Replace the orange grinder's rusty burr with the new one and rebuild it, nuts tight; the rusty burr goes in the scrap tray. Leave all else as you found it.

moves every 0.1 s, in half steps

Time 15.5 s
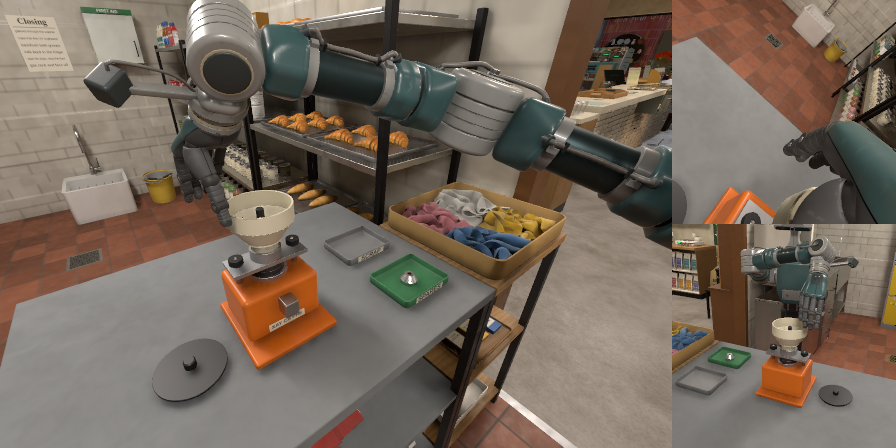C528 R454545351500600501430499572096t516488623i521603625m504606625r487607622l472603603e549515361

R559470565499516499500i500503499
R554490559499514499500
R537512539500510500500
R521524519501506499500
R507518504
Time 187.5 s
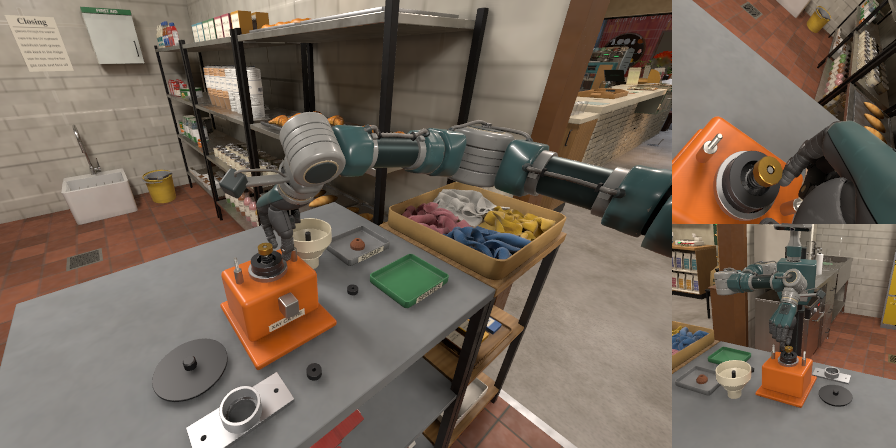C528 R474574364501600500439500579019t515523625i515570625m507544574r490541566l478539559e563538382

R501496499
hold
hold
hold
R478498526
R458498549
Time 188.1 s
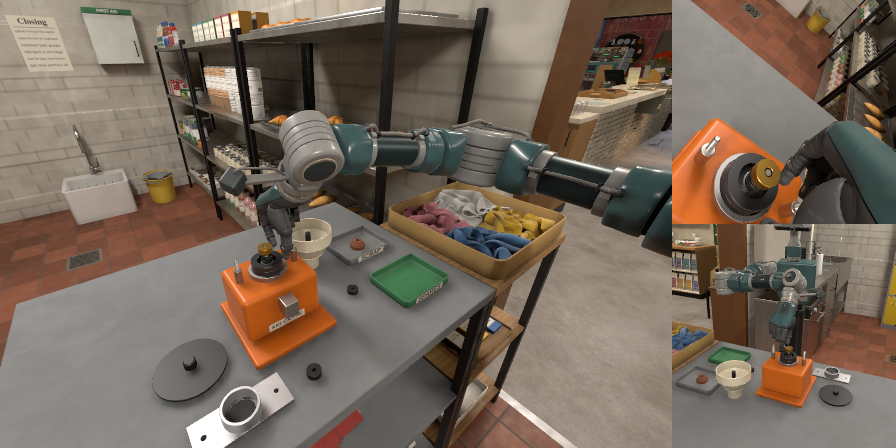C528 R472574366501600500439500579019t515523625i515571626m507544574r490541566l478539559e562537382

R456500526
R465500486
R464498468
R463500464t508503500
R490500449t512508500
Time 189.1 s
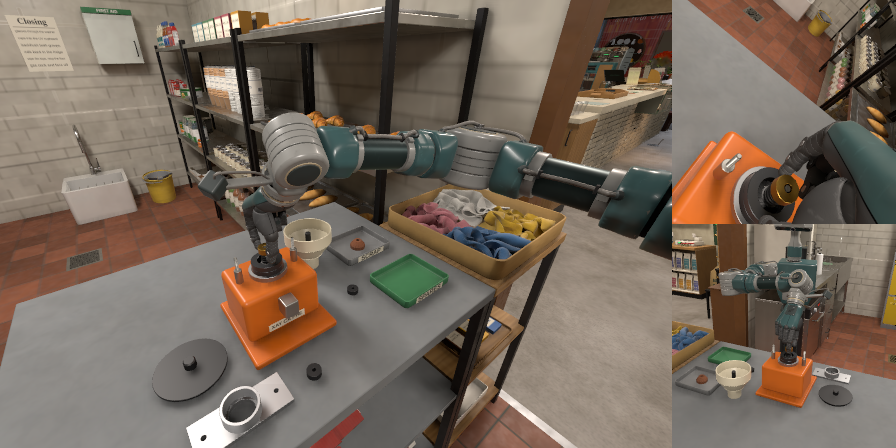C528 R469574362500600500439500579022t516524624i516579627m507544574r490541566l478539559e560537380

R510500540i499489498
R471500547
R456502523i500499499
R461502485i500501500
R464498468i500502501
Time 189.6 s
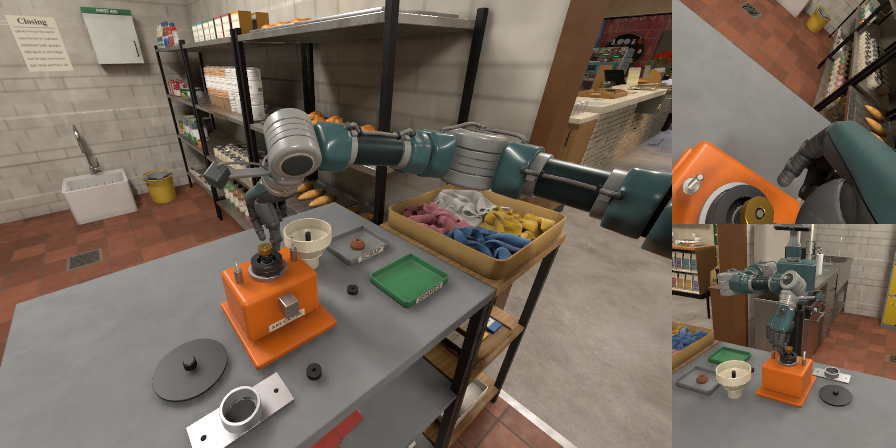C528 R466574370501600500439501579021t508521624i515569625m507544574r490541566l478539559e559538379

R465498464t508503501e471492470
R491500450t513508501
R525500445t512513500
R543498473t503505500
R542496510t498500500
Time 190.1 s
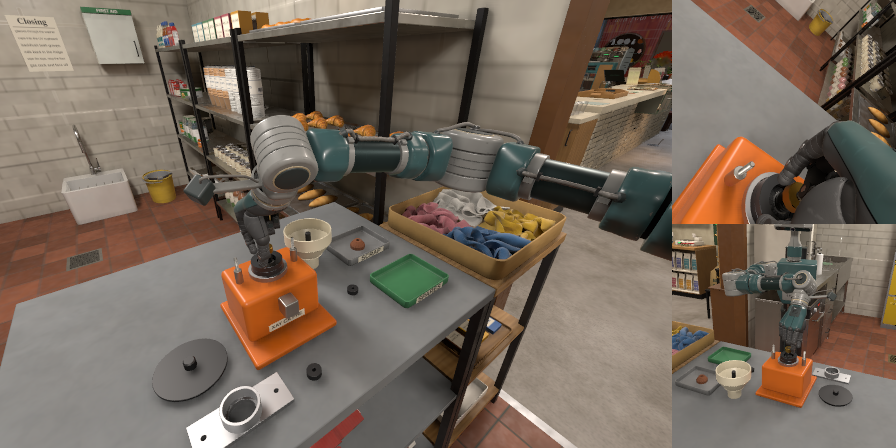C528 R466574359500600500439500579017t519525625i516571626m507544574r490541566l478539559e557537377

R539500524
R540500531i499494499
R512500541i499489498
R472498549e494494494
R454502522i499499500
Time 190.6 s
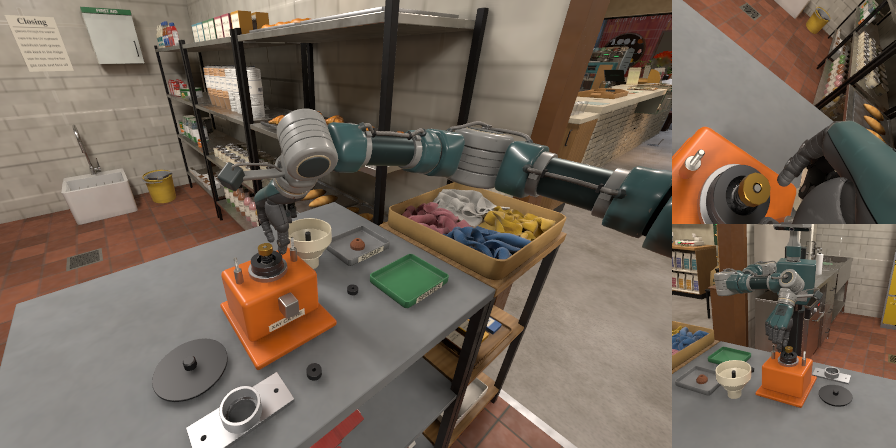C528 R470574370500600500439500579018t516524625i515569625m507544574r490541566l478539559e562538382

R461500485i500501501
R464498468
R464498465t508502500i500501500
R491498450t512508500
R525500445t511513499
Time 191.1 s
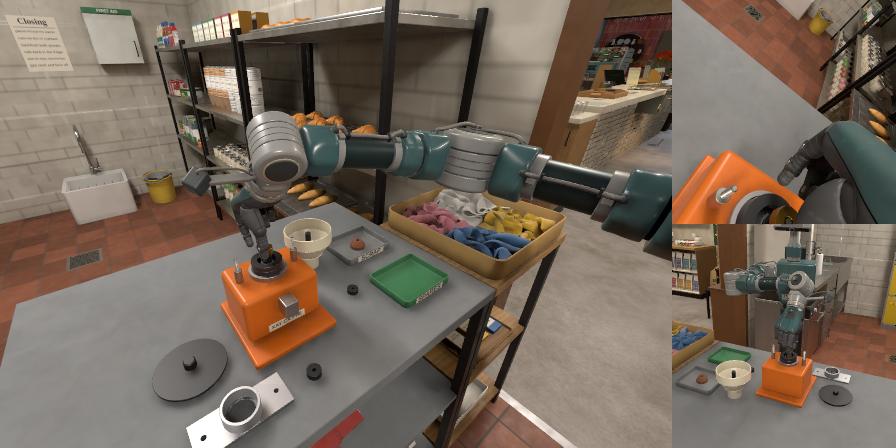C528 R462574363501600500439501579022t514520625i515570626m507544574r490541566l478539559e555537375

R543498473t503504499
R542496510t499500500
R540498525t497498500
R542500529i499494499e533498529
R510500540i499490499
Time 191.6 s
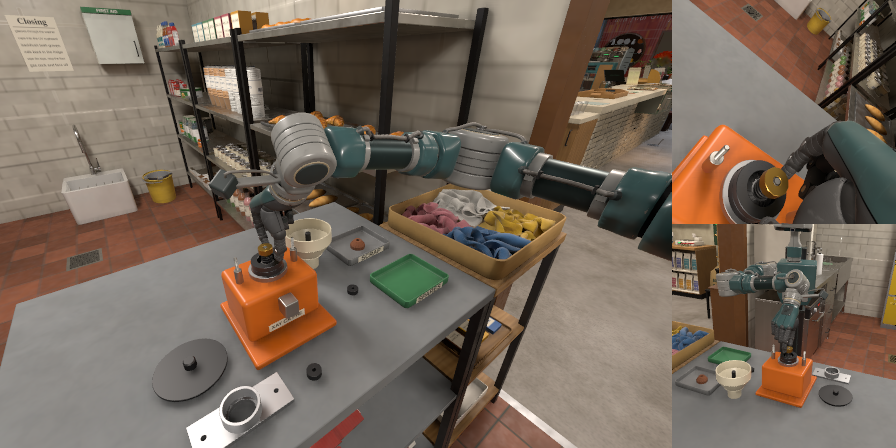C528 R472574364500600500439500579021t515523624i515574626m507544574r490541566l478539559e562538382

R469500549i500493499
R454504522i500499500
R461500485
R465498470
R465498464t509502501
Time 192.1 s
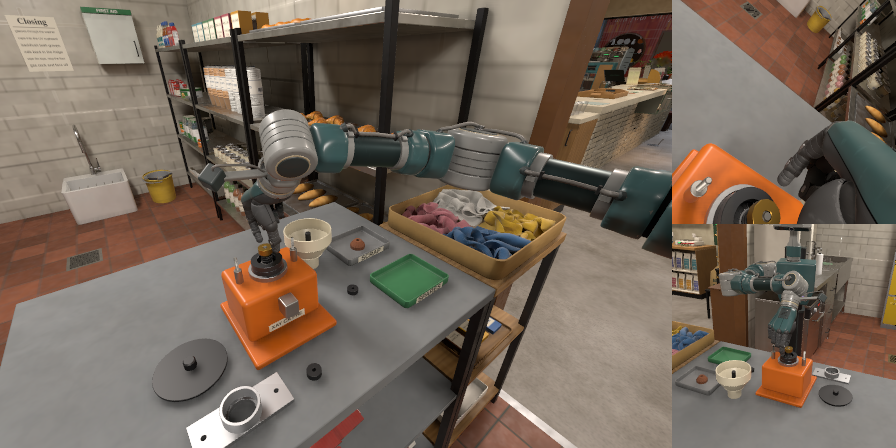C528 R465574369501600500439501579025t505517624i515570625m507544574r490541566l478539559e557538378

R490500449t513508501
R524500444t512513500e504498504
R543500473t503505499e525498523
R542496510t498500500
R540498525t497498500
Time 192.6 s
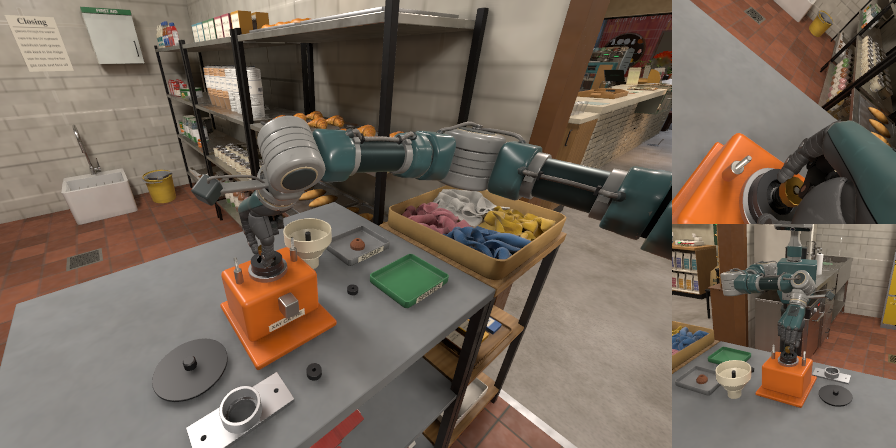C528 R467574360500600500438500579019t517525624i517575626m507544574r490541566l478539559e558537378

R545500527
R534498512i499490499
R513498499i500492499
Ri500498500
R497502497i500501500
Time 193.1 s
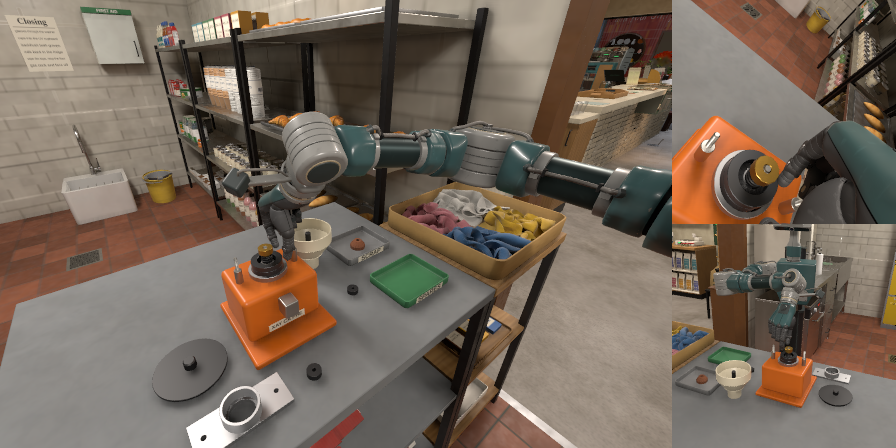C528 R474574364500600500439500579018t515523624i515569625m507544574r490541566l478539559e563538383

hold
hold
R478498526
R458500549
R456502526
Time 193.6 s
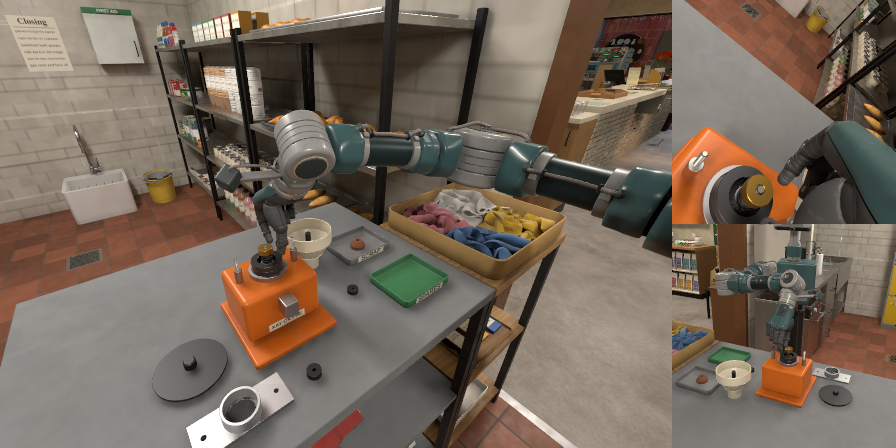C528 R469574370501600500439501579019t515523624i515570625m507544574r490541566l478539559e561538381

R464500485
R464496468
R464498462t508503500e471492470
R490498449t512508500
R524500444t511513499
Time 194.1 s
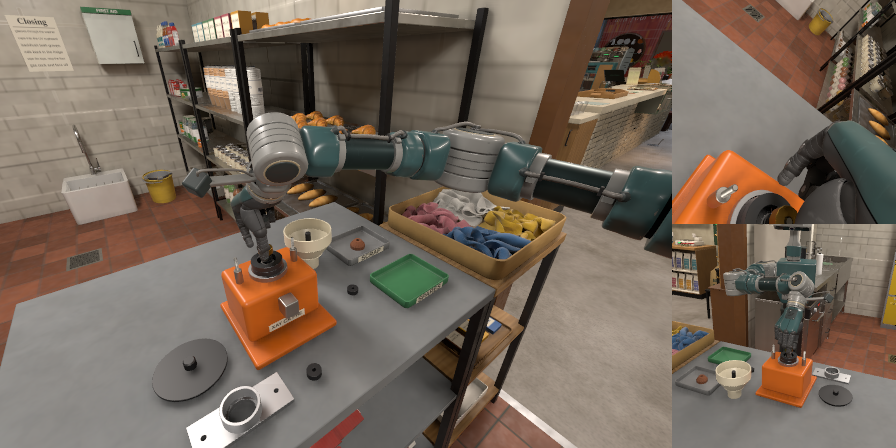C528 R462574363501600500439501579022t515520625i515570625m507544574r490541566l478539559e555537375

R543498473t503505500
R542496510t499500500
R540498525t497498500
R540500531
R512500541i499490499
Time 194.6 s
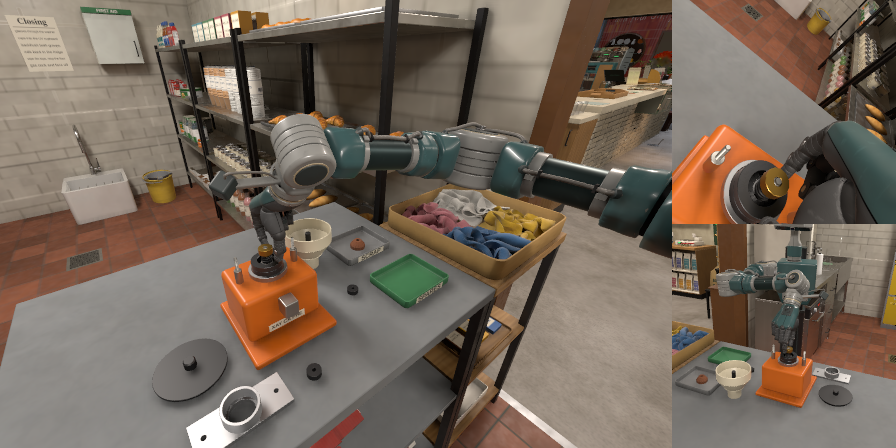C528 R472574364500600500439500579021t516523624i515575626m507544574r490541566l478539559e562538382

R472500549i500493499
R454502522i500498500e478494480
R459500484i500501500
R464496468
R465498464t508503501
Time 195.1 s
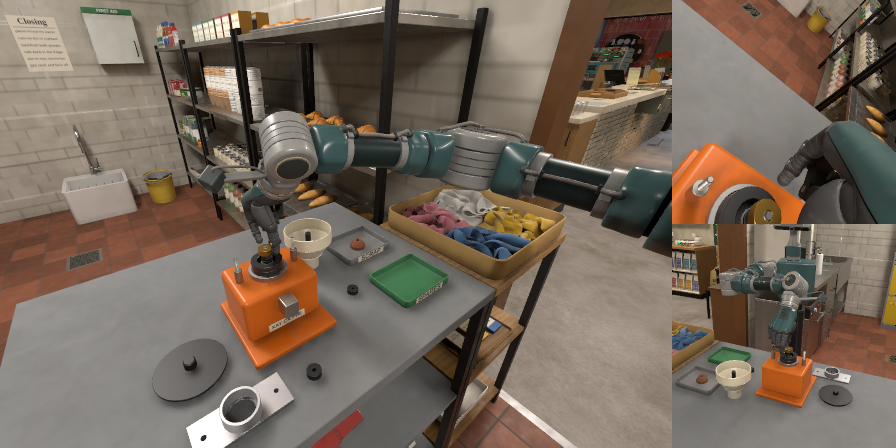C528 R465575368501600500439501579026t506516624i515570625m507544574r490541566l478539559e557538377

R491498450t512509501
R525500445t511513500
R543498473t503504499
R541498511t499500500
R540500525t497498500e535496531
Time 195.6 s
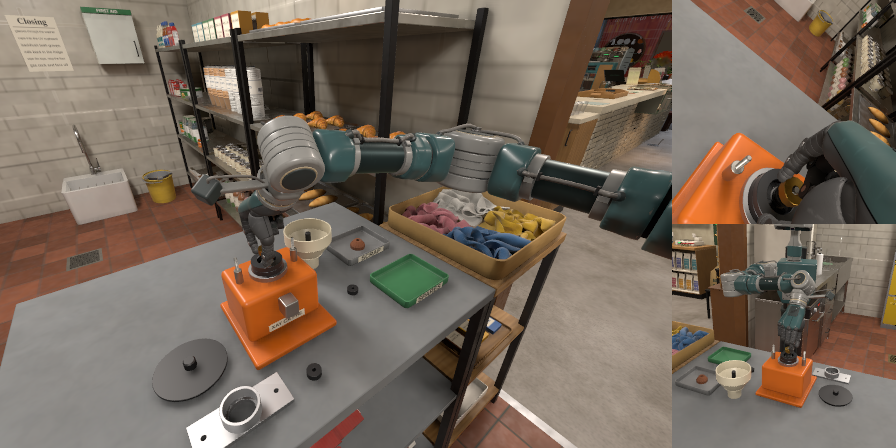C528 R467574360500600500438500579020t518525624i517575626m507544574r490541566l478539559e558538378

R542500532i498495499e533500529
R512498541i499490499e515502513
R472498549i500493499e490498493
R454502522i500499500
R461502485
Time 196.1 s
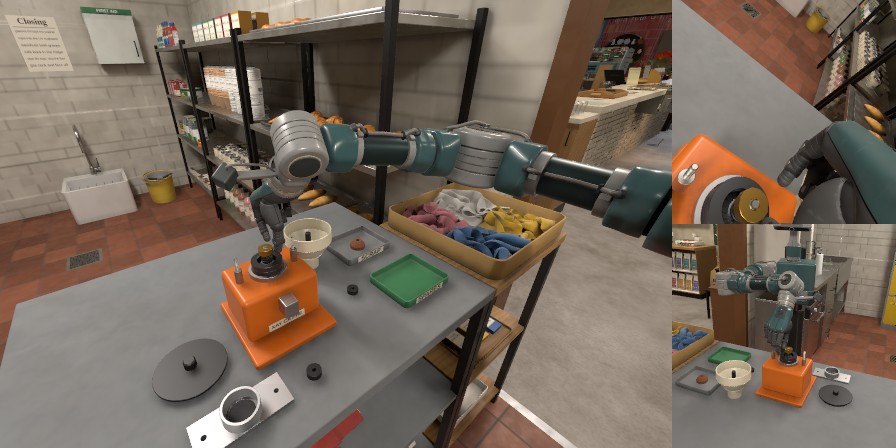C528 R468575371501600500439501579018t514523624i515569625m507544574r490541566l478539559e560538380

R462496469
R464496465t508502500
R490498449t513507500
R524498441t515513500
R543498473t505506499
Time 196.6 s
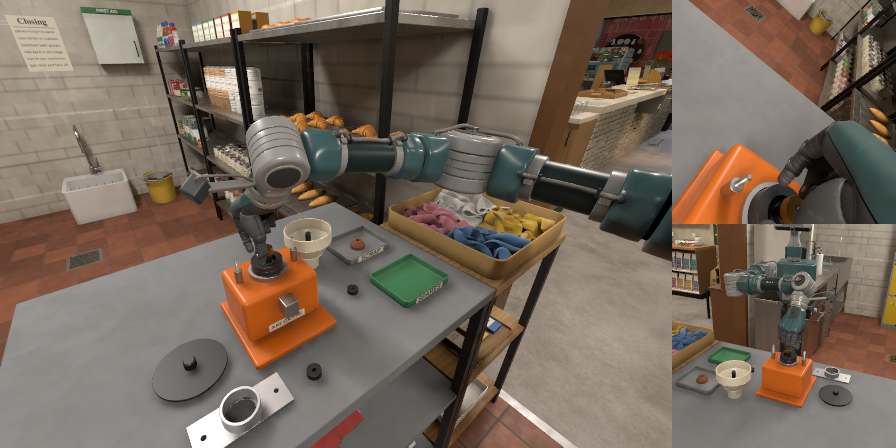C528 R464575360501600500439500579019t517523624i515570625m507544574r490541566l478539559e555538376

R544496511t499501500
R540500525t497499500
R543500531500500497500i498498500e533500529
R516502532500488497500t498499500i497494499e518500516
R480500516500470500500i498487498e501502501
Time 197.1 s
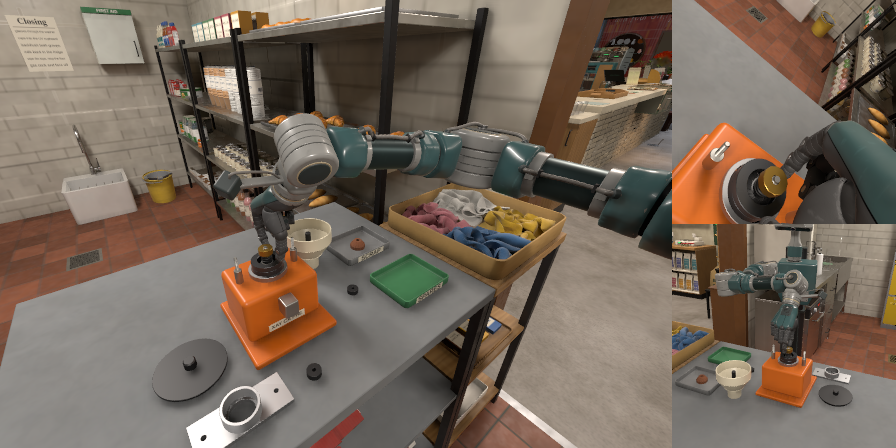C528 R471575365500600500435500576020t516524624i516574626m507544574r490541566l478539559e562538382

R467500501500462500500i499493499e500504500
R480500497501464499500i499499500
R496500498500476500500i500502500
Ri500502500
R503498497
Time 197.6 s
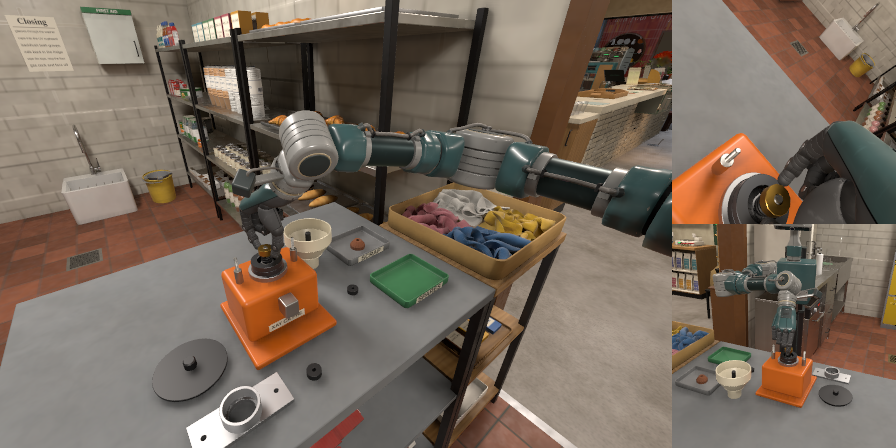C528 R467575365501600500418501557018t515523624i515570625m507544574r490541566l478539559e564539384

Rt500502500i500498500
Rt500504500i500496500
Rt500504500
Rt500504500i500496500
Rt500499500i500496500
Rt500501500i500499500
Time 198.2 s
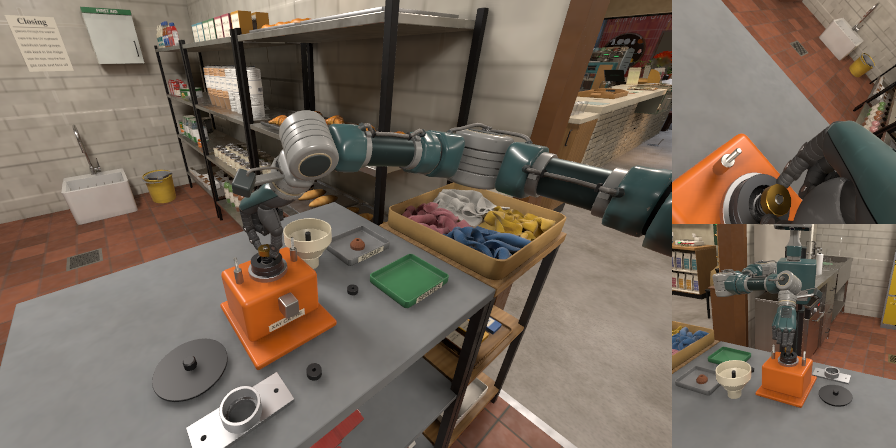C528 R467575365500600500418501558014t515526624i515566625m507544574r490541566l478539559e564539383

Rt501508498i501493498m500500499r500500499l500500499
Rt501512497i502489497m500500497r500500497l501500497
R500498497500506500500t501509498i501492498
R500498497500538500500t500510498i501491498m500500497r500500497l501501497
R500498497500574500500m500500497r500500497l501501497
R499500496501592499500t501512497i501490497m500500497
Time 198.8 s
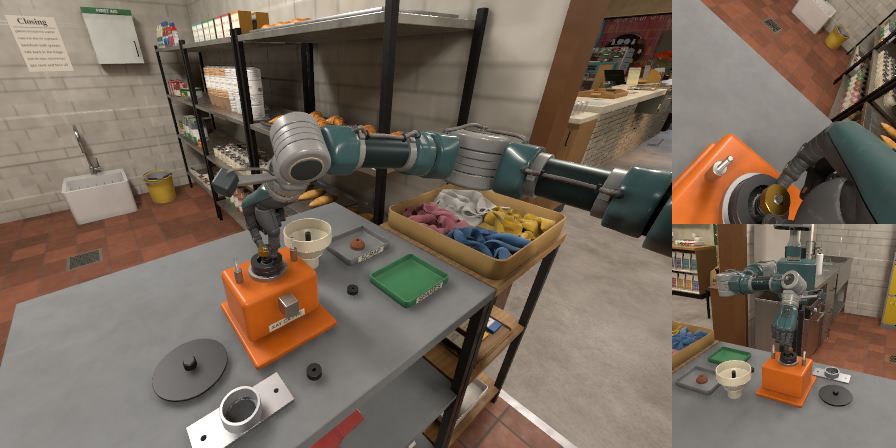C528 R467575365500600499437501577011t513528624i516564625m507544570r490540562l479540555e559538379

R500500497501588499500t504513497i501489497m500500497r500500497l500500498e441490438
R503498497503558500500t507515496i502488496m500500497r500500497l500500498
R503498497t509517495i502486495m500500497l500500498
Rt509519495i502484495m500500497r500501498l500501498
Rt509520494i502482494m500500497
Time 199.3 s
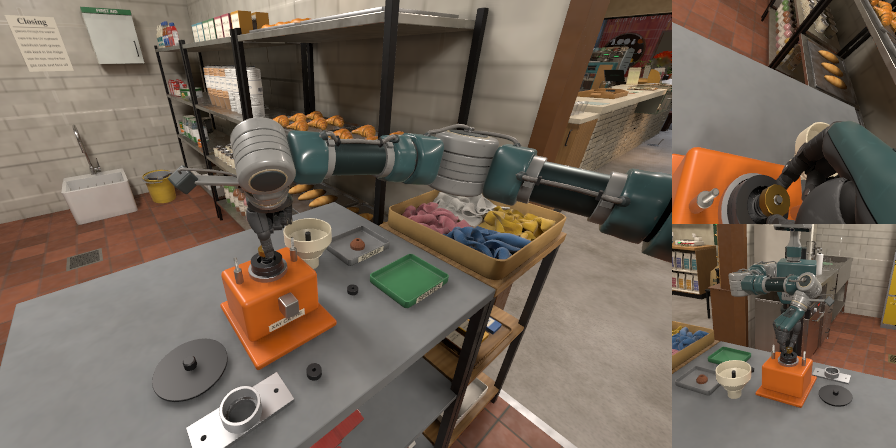C528 R467575365500600500475500597010t511529624i516563625m507544566r491541558l479540552e551537371

Rt507515496i501487496
Rt502505499i501496499m500500501
Rt500499500i501501500r500499501l500499501
Rt500499500i501502500
Rt501498500i500502500m500500501
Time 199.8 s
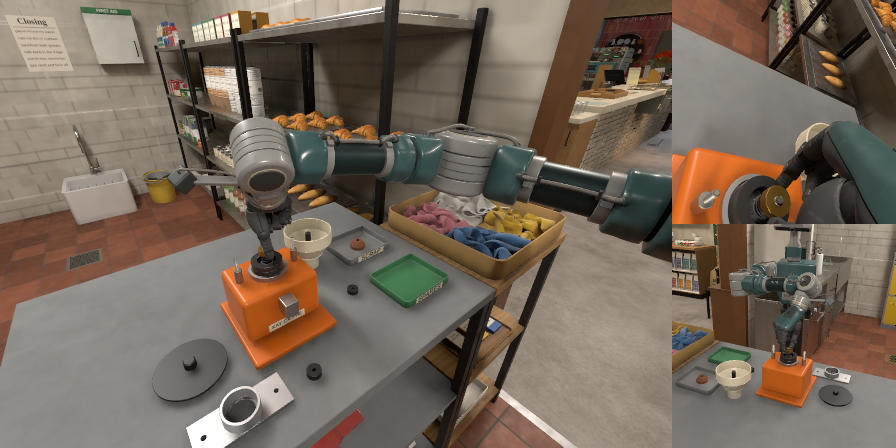C528 R467575365500600500475500597013t509527624i516565625m507544565r491540558l478540552e551537371

R500498497t501498500i500502500
Rt502494500i500505500m500500502r500500501l501500501
Rt503494500i499506500m500500505r500500502l501499502
Rt503496500m499500506r499501504l500499505
Rt503498500i499503500m499500505r499501504
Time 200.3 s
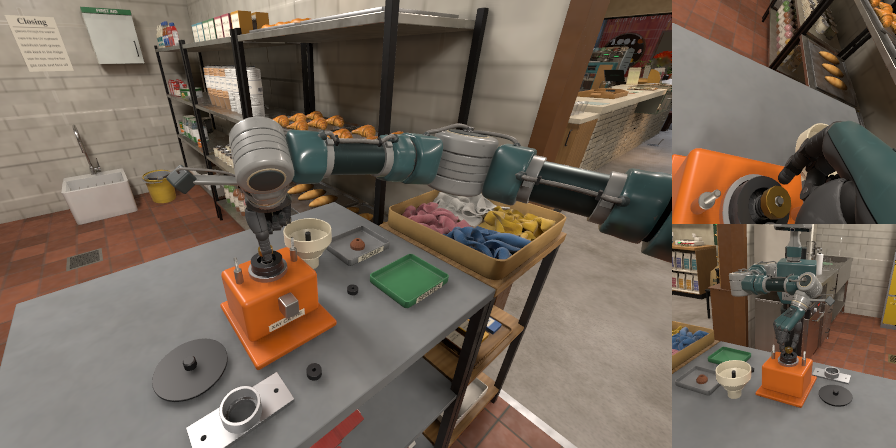C528 R467575365500600500474500597022t513520624i515572625m506544571r490541562l479539556e551537371

Rm500500503r500500504l500500503
Rm500500502r500499503l501500502
R500496497r500500502
R502482496t501500501m500500501r500500502l500500502
R502468496t501496501i500504501
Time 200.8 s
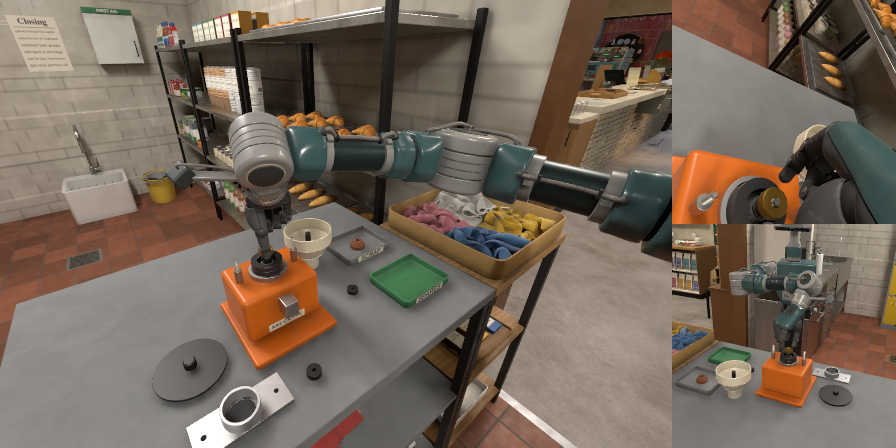C528 R467572365500600500474500597024t515520624i515573625m506543574r490540566l479539559e551536371

R500464486500496500500t501491500i500510500
R499470470500492500500t500486500i500514500
R497486442500488500500t500487500i500513500e492480486
R498508419500486500500e485478478
R498526405500484500500e484496477
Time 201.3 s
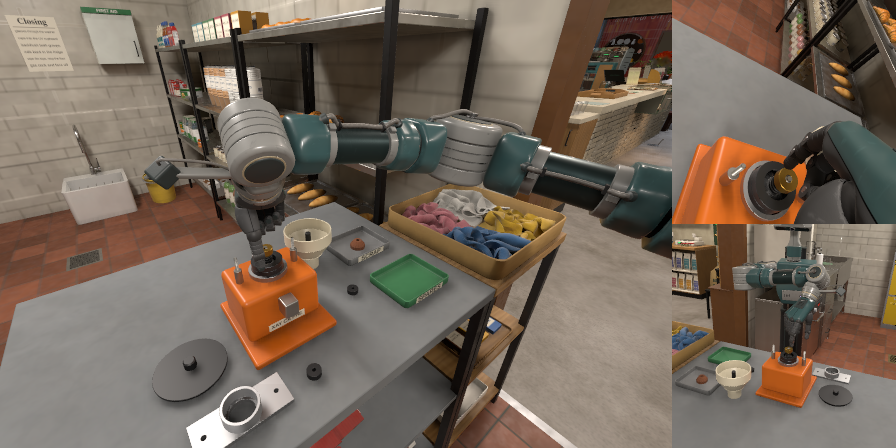C528 R467569352500600500466500594048t515504625i515590626m506544574r490540566l479539560e549531368

R498540402500482500500e477516473
R497550404500482500500e474530470
R497554407500482500500e475540468
R496560409500480500500
R498564414499480499500
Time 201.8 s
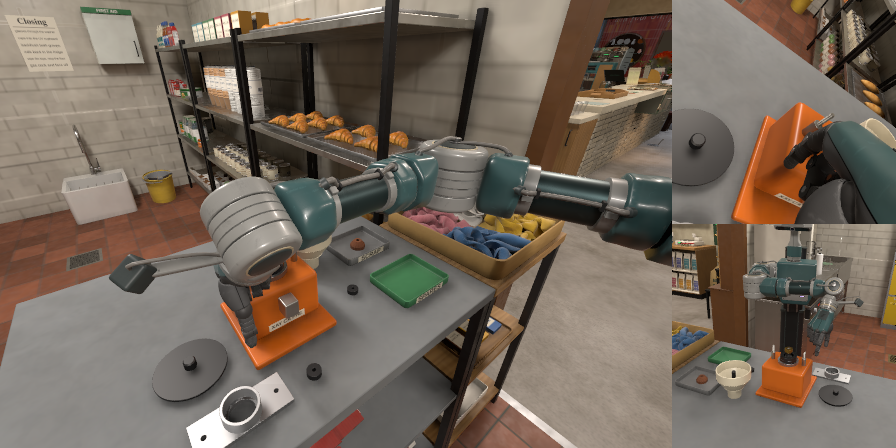C528 R465583327500600500450500586049t515503625i515590626m506544574r490540566l479539560e543539360

R498568419500482500500
R499574429500482500500
R498572449499484501500
R501562472499490501500
R503536489500494500500
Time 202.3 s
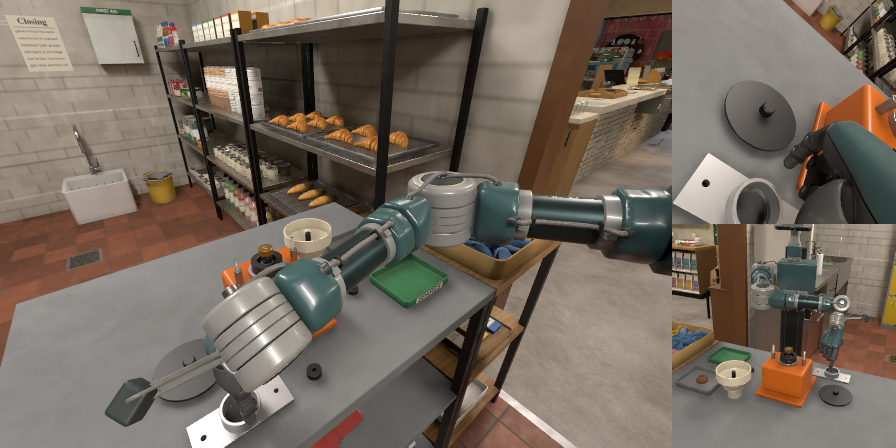C528 R465601314500600500439500579049t515503625i515590626m506544574r490540566l479539560e540549353

hold
R501498499
hold
R501500499
R500510500
R500522503e501504501
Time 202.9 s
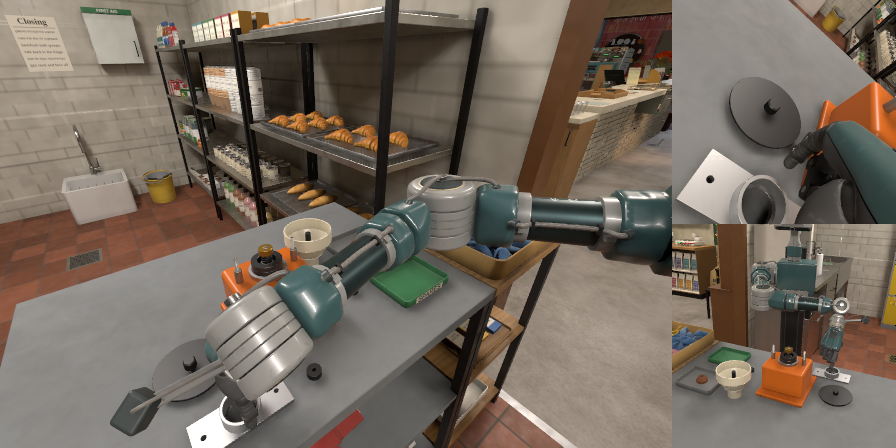C528 R465603314501600500438500579049t515503625i515590626m506544574r490540566l479539560e540551353

R500530503
R501532501
R501530499
R501522499
R503512497
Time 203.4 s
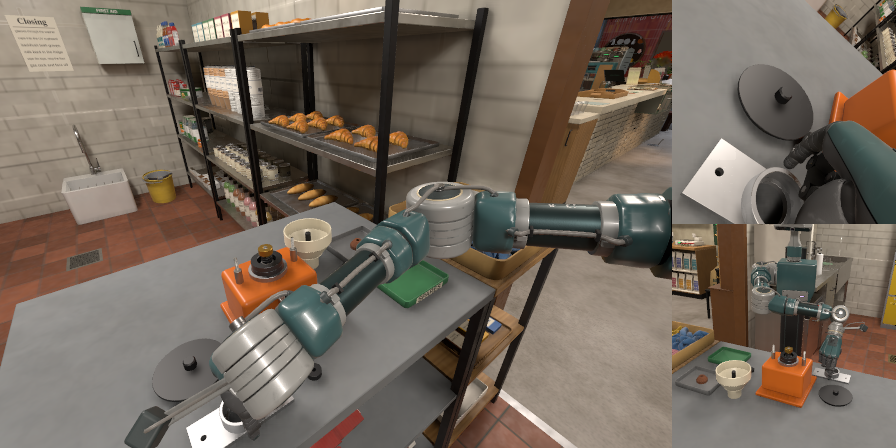C528 R465610314501600500438500579049t515503625i515590626m506544574r490540566l479539560e540554353

hold
hold
Rt500502500i500498500
Rt500507500i500493500
Rt500511500i500489500
Rt500511500i500489500
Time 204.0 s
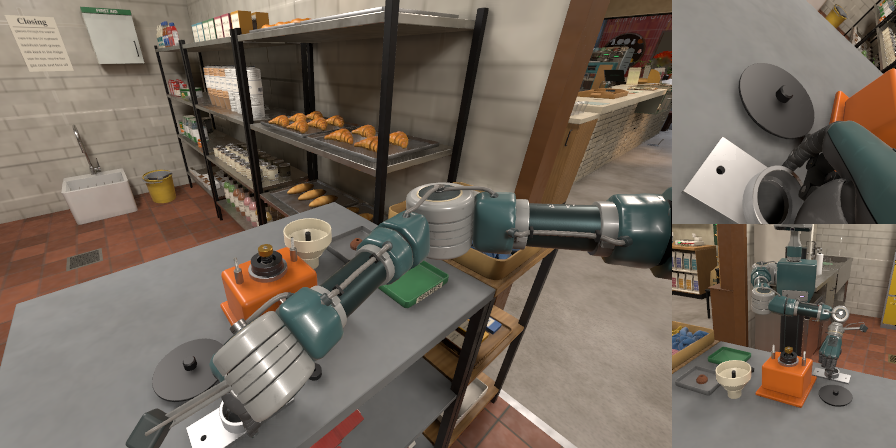C528 R465611314501600500438500579036t515511625i515582626m506544574r490540566l479539560e540554353

Rt500499500i500499500
Rt500503500i500496500r500500499l500500499
Rt501510499i501489499m500500497r500500497l501500498
Rt501517498i502483498l501500497
Rm500500497r500500497
Rt501518497i502481497m500500497r500500497l501501497
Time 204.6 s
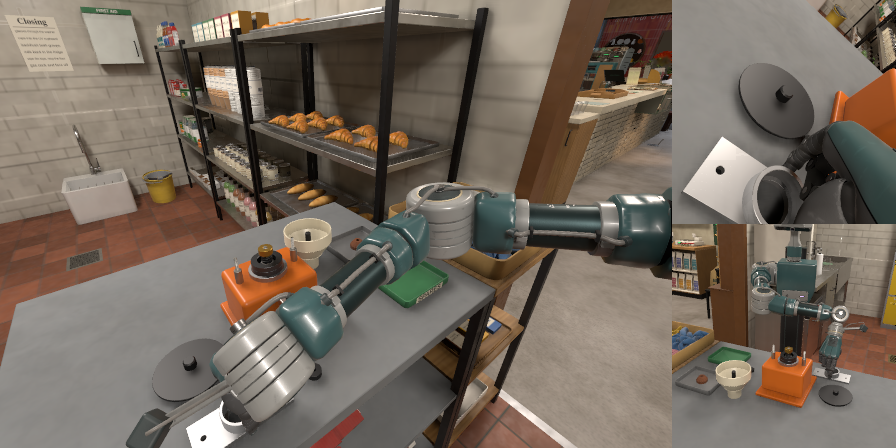C528 R465611314501600500438500579033t515513624i515580626m506544571r490540563l479539557e540554353

Rm500500497r500500497
Rm500500497r500500497l501501498
Rm500500497r500500497l500500498
R501494499
R500474500m500500497r500501497l500500498
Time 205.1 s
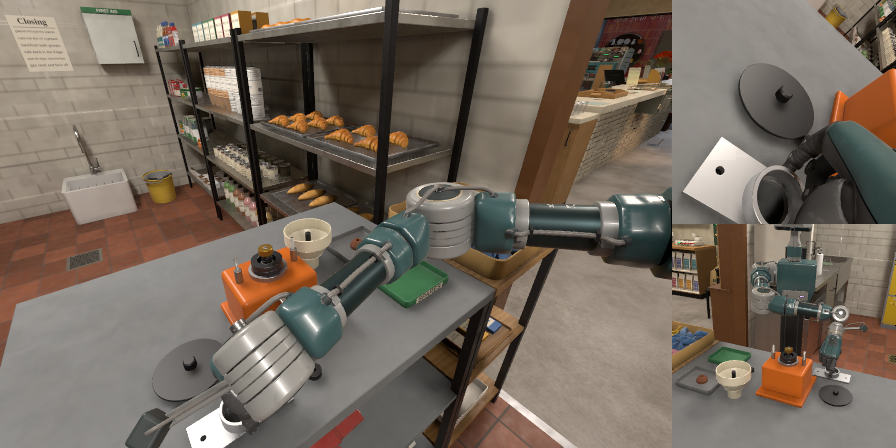C528 R465610314501600500438500579033t515514624i516580626m506544566r491540559l479540553e540554353

R500446503
R501418513
R504402524m500501498r499501499l500501499e507446521
R505398540e511438529
R504402551e520424533
